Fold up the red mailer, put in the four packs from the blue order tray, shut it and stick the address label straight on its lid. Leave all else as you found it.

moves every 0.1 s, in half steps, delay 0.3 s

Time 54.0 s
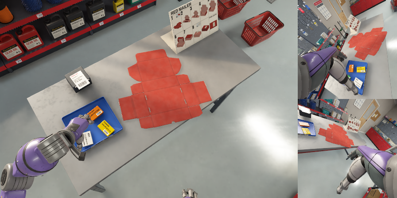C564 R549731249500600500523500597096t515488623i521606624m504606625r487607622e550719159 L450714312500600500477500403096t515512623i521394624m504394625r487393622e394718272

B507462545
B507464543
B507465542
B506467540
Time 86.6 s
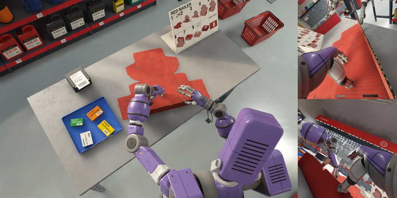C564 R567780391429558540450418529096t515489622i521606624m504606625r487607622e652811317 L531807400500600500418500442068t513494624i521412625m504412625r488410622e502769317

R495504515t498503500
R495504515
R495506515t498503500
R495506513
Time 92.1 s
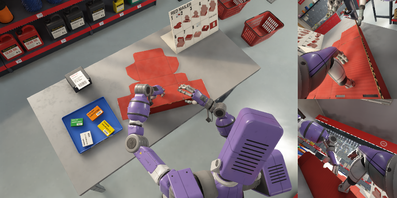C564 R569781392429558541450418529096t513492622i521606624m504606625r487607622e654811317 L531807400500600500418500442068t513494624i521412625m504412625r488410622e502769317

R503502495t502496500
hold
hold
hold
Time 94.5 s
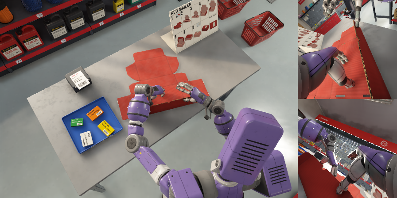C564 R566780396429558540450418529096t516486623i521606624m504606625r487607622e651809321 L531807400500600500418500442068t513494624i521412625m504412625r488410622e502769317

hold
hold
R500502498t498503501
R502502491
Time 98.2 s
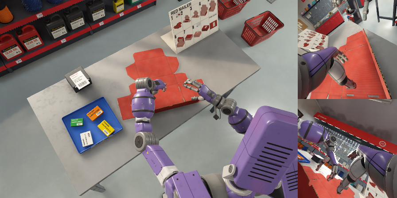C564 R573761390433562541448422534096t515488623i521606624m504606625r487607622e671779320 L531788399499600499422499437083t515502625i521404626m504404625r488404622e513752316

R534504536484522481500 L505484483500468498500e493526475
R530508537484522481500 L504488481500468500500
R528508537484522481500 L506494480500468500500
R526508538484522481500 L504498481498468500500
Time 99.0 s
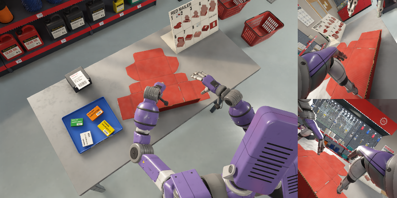C564 R588765405467586539446449567096t515488623i521606624m504606625r487607622e664777327 L533782392500600500461500408096t515512623i521395624m504394625r487393622e508762305

R521536553487520484500 L506504478498466500500
R517540554489518486500 L506506480498468500500
R515542554491518485500 L506514480496470501500
R513544555491518485500 L507526482496472501500
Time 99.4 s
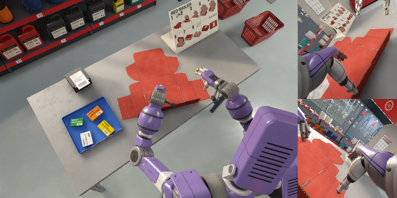C564 R594771415485593533451464579096t515488623i521606624m504606625r487607622e659773333 L534783387500600498484498401096t515512623i521395624m504394625r487393622e508766301

R511544553491516485500 L505546485496478501500
R508546551491514487500 L504562489498486500500
R508546549491514487500 L503568493498492500500
R505544548491514487500 L502568498
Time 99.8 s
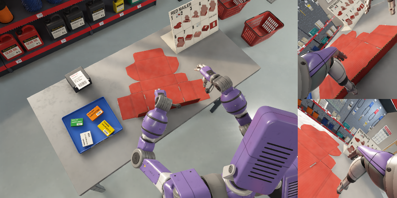C564 R597780426499596527459475588096t515488623i521606624m504606625r487607622e653769338 L536787383500600496506496400096t515512623i521395624m504394625r487393622e510770299

R506538540494512489500 L500558502500498500500
R504528528497508495500 L500544502
R501516514500504498500 L500522500
hold
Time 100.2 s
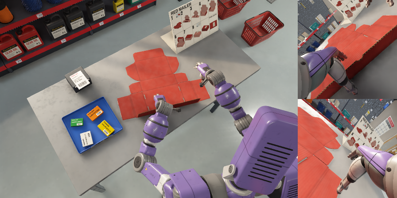C564 R599790436510598519467485593096t515488623i521606624m504606625r487607622e644763343 L536801382500600495512495401096t515512623i521395624m504394625r487393622e513775294

hold
hold
hold
hold
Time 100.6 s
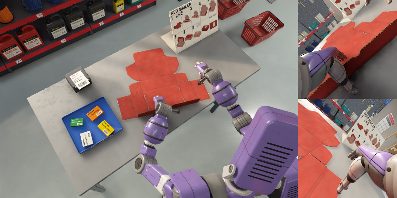C564 R599792439512598518469486594096t515488623i521606624m504606625r487607622e640760345 L536805382501600495512495401096t515512623i521395624m504394625r487393622e514777293

hold
R500498500
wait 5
Rt503501500i500501499
Rt526513502i501506497m500506499r500502499
Rt553546493i503523488m500520496r499511496
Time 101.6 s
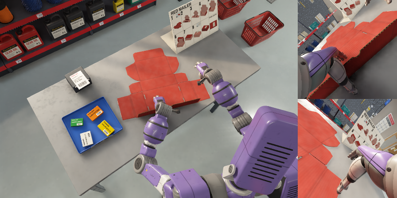C564 R599792439512598518469486594096t515488623i521606624m504606625r487607622e641761345 L536805382501600495512495401096t515512623i521395624m504394625r487393622e514777293

Rt556575474i504530481m500534488r497525488
Rt526588456i504526480m500533484r496528484
Rt487573458m501520487
Rt476542475m501510491r498510491
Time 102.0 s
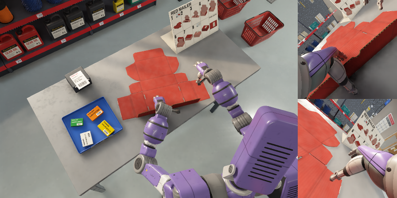C564 R599792439512598518469486594090t557516622i523621617m504621623r487614619e641761345 L536805382501600495512495401096t515512623i521395624m504394625r487393622e514777293

Rt488514491i501501499m500505495r499506495
Rt495500503i501494506m500485510r500498502
Rt494491511i502485513m500431520r502458520
Rt486485516i503481514m501396487r506409504
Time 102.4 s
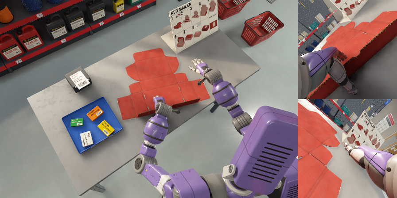C564 R599792439512598518469486594029t560601576i526641600m505649607r483640603e640761345 L536805382501600495512495401096t515512623i521395624m504394625r487393622e514777293

Rt479480516i502479513m501417448r507406456
Rt480488508i501485508m501463442r504445440
Rt487492503i499490505
Rt496498498
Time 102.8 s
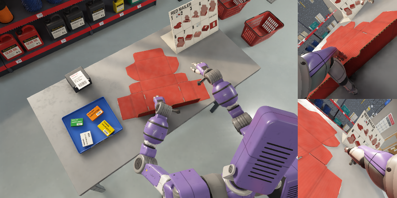C564 R599792439512598518469486594000t549590590i529623614m505557612r488568617e640761345 L536805382501600495512495401096t515512623i521395624m504394625r487393622e514777293

Rt500497500m500500497r500501494
Rm500500498
Rt500498500r500501497
hold
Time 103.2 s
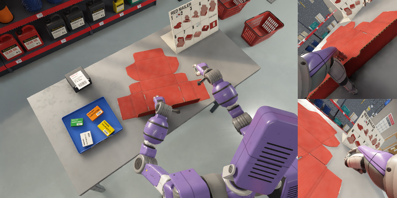C564 R599792439512598518469486594000t533580594i529610621m505540566r490536563e640761345 L536805382501600495512495401096t515512623i521395624m504394625r487393622e514777293

L502500498 B502501500
L505500493 B504501501
L508502490 B506502501
L512502489 B507502502
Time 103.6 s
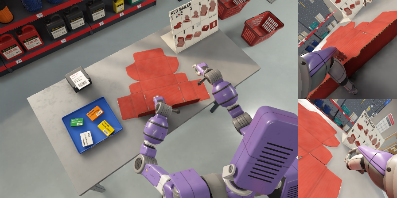C564 R599792439512598518469486594000t533578594i528610621m505540564r490537559e641761345 L536805382501600495512495401096t515512623i521395624m504394625r487393622e514777293

L514500487500502500500 B509503502
L515500483 B510504502
L516502480 B512504502
L520502480 B513504503
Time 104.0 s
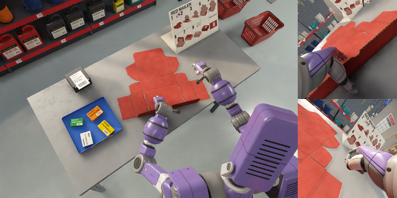C564 R598792441512598518468486594000t533578594i528610621m505540564r490537559e639761347 L536805382501600495512495401096t515512623i521395624m504394625r487393622e513778293

L522500479498502500500 B514504504
L524500477 B515505504
L522500475500502500500 B515505503
L522500475 B515505503
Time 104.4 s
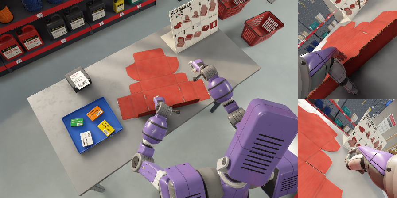C564 R593792446512598518468486594000t533578594i528610621m505540564r490537559e636761352 L537805382501600495512495401096t515512623i521395624m504394625r487393622e510779295

L524500475 B516505503
L526500475 B516506504
L524500477500502500500 B515506503
L520500478 B514505503
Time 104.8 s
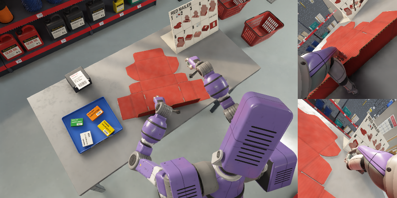C564 R587792452512598519467486593000t533578594i528610621m505540564r490537559e631761358 L536805382500600495512495401096t515512623i521395624m504394625r487393622e507781297

L520500478 B514504503
L520500480500502500500 B513504503
L517502484 B511504503
L515500483e497500496 B510503502
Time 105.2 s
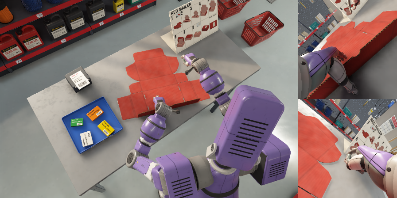C564 R581792457512598519466486593000t533578594i528610621m505540564r490537559e626761363 L536805382500600495512495401096t515512623i521395624m504394625r487393622e504783299

L513498485 B508503502
L510498490 B506502501
L507500493 B504501501
L503500495 B503501501
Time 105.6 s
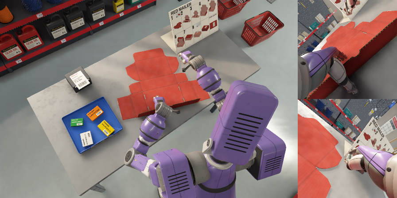C564 R578792461512598519465486593000t533578594i528610621m505540564r490537559e622761368 L536805382500600495512495401096t515512623i521395624m504394625r487393622e501784301

hold
hold
hold
hold
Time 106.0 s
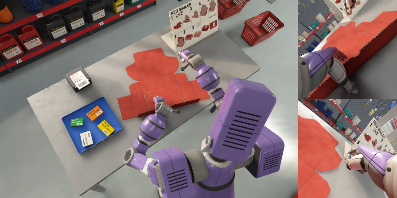C564 R576792462511598519465486593000t533578594i528610621m505540564r490537559e621761370 L536805382500600495512495401096t515512623i521395624m504394625r487393622e500784302

hold
hold
hold
hold
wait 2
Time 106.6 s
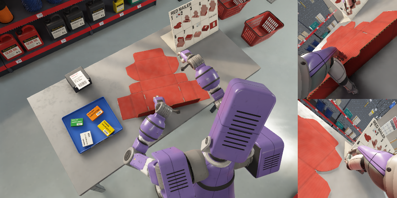C564 R576792462511598519465486593000t533578594i528610621m505540564r490537559e621761370 L536805382500600495512495401096t515512623i521395624m504394625r487393622e500784302

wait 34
R504506499
R510512498500502500500
R514520497 L500502500
R516524499500504500500
R516530497500504500500
R514532497500504500500
R511532496500504500500 L500502502
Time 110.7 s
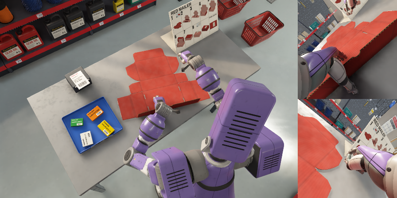C564 R577795462512598519466486593000t533578594i528610621m505540564r490537559e622762369 L536805382500600495512495401096t515512623i521395624m504394625r487393622e500784302

R509532496
R509534496500502500500
R505532497 L500502500500502500500
R504528497 L498502500
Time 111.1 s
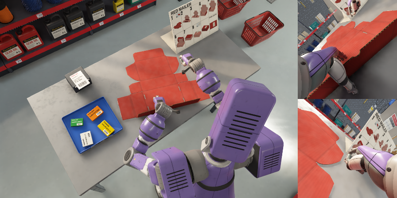C564 R580801462512598518468486594000t533578594i528610621m505540564r490537559e623765368 L536805382500600495512495401096t515512623i521395624m504394625r487393622e500784302

R502520498
hold
R500504500
hold
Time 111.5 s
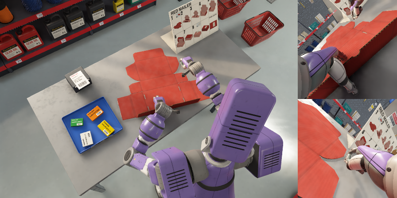C564 R581808461512598518469486594000t533578594i528610621m505540564r490537559e623767366 L536805382500600495512495401096t515512623i521395624m504394625r487393622e500784302

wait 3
L500502500
L500508500
L500512500
L500516498
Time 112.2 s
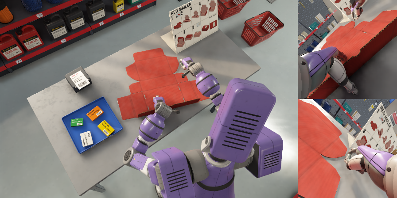C564 R582809461512598518469486594000t533578594i528610621m505540564r490537559e623767366 L536805382500600495512495401096t515512623i521395624m504394625r487393622e500784302

L500518498
L500520498496500499500m500499501
L500520498
L500522498m500498501
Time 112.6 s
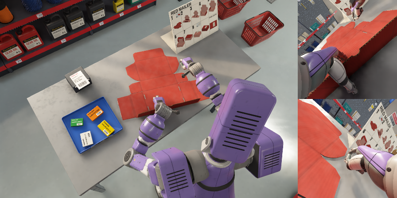C564 R582809461512598518469486594000t533578594i528610621m505540564r490537559e623767366 L536806382500600497512497401096t515512623i521395624m504394625r487393622e500785301

L500522498
Lm500498502
Lm500498502
Lm500497502
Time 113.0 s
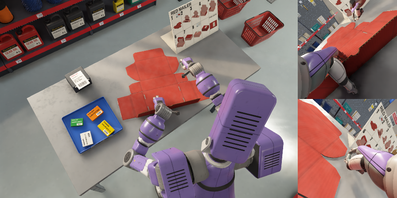C564 R582809460512598518469486594000t533578594i528610621m505540564r490537559e623767366 L536807382500600499512499401096t515512623i521395624m504395624r487393622e500785300

L500522498t501499500
hold
L500524498t501499500
Lt500500501
R498502502 Lt499501501m500496502
R499504504
R499506504
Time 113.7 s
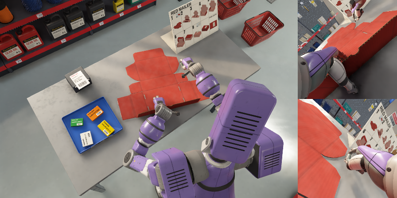C564 R582809460512598518469486594000t533578594i528610621m505540564r490537559e623767366 L536807382500600500512500401096t516511623i521395624m504395625r487393622e500785300

R499506504 Lm500495501
hold
R500506502
Lm501495500
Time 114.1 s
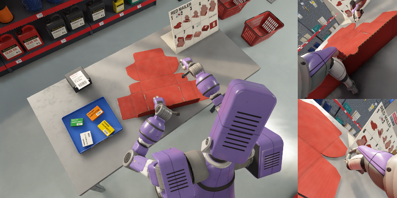C564 R582809460512598518469486594000t533578594i528610621m505540564r490537559e623767366 L536807382500600500512501401096t515512623i521395624m504395626r487393622e500785299

R501506504
Lm501494500
R498504502
R498504502
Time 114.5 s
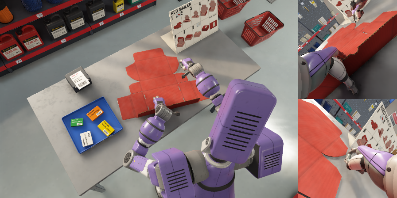C564 R582810460512598518469486594000t533578594i528610621m505540564r490537559e623767366 L536807382500600500512500401096t515512623i521395624m504394626r487393622e500785299

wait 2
Lt500501499
Ri501499500 Lt500502499
R499504504 Lt500503498m500494500
R499506506
hold
R498502502i500499501 Lt500501500
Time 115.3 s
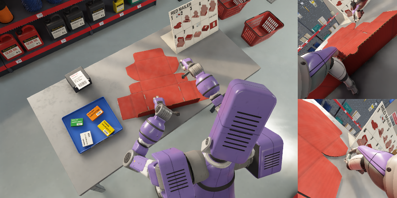C564 R582810460512598518469486594000t533578594i528610621m505540564r490537559e623767365 L536807382500600500512500401096t515513622i521395624m504394625r487393622e500785299

hold
R501504504i500500501 Lm500494501
Lt500499501
Lt500497502
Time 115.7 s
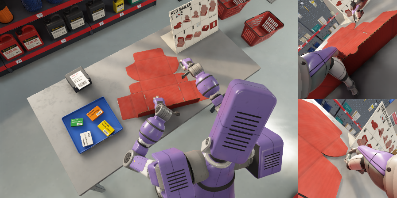C564 R582810461512598519469486594000t533578594i529610621m505540564r490537559e623767366 L536807382500600500512500401096t515516621i521395624m504394625r487393622e500785299

Ri500501499 Lt500497502
Lt500498501
hold
Ri500499500
R496502503i500498501
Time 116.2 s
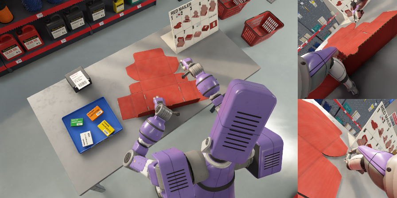C564 R582810461512598519469486594000t533578594i529610622m505540564r490537559e623767366 L536807382500600500512500401096t515513623i521395624m504394625r487393622e500785299

hold
R495504503i500498501 Lm500493500
R495504503
hold
R496504501 Lm501493500
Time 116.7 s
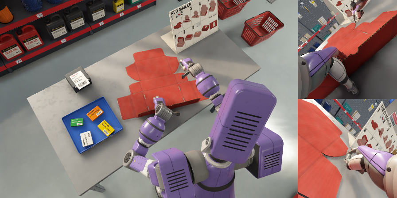C564 R582810461512598519469486594000t533578594i529610621m505540564r490537559e623767366 L536807382500600500512500401096t515513623i521395624m504394625r487393622e500785299

R494504501
hold
R496504503i501498500
R496504503
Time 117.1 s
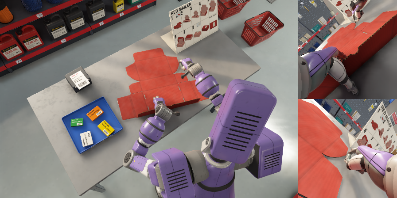C564 R581810460512598519469486594000t533578594i528610621m505540564r490537559e623767366 L536807382500600500512500401096t515512623i521395624m504394625r487393622e500785299

R496506503497500507500
R498504502495500513500
R498506502493498518500
R499504504493498518500i502498501 Lm500492500
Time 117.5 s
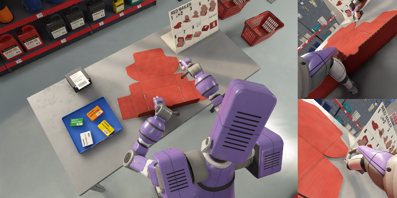C564 R580810460512598518470486594000t533578594i528609621m505540564r490537559e622767365 L536807382500600500512500401096t515512623i521395624m504394625r487393622e500785299

R498504502493500518500
R496504503494500520500 Lm500494500
R498504502494498520500i502499500
R498502502495498517500i503500500
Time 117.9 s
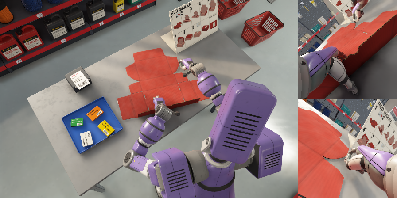C564 R580811460499599514471486595000t533578594i528609621m505540564r490537559e624767365 L536807382500600500512500401096t515512623i521395624m504393625r487393622e500785299

R498500500495500517500 Lm500499502
R496500501494500520500 Lm501501502
R498498502493498518500 L500524498m501503502
R498498502495498517500 Lm501505502
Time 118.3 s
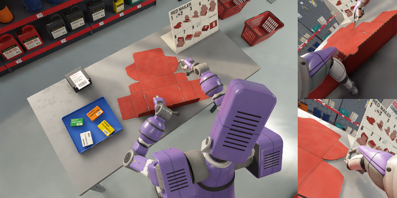C564 R579811460486598511473486595000t533578594i528609621m505540564r490537559e625768365 L536807382500600500512500401096t515512623i521395624m504387624r487393622e500785299

R500498502495500517500 Lm501506502
R500500502495500517500i499501500 L500524498m501508503
R499500504496500511500i498501500 Lm501509503
L499526496m501510503
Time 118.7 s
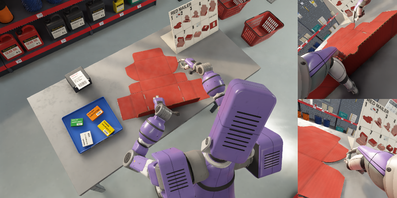C564 R578810460473596507475486596000t533578594i531609622m505540564r490537559e627768365 L536807382500600500512500401096t515512623i521395624m504387624r487393622e500785299

Lm501511503
R500502502 Lm500512503
R500502502500500502500 Lm500513503
R504500501497498507500 L501522494m500514503
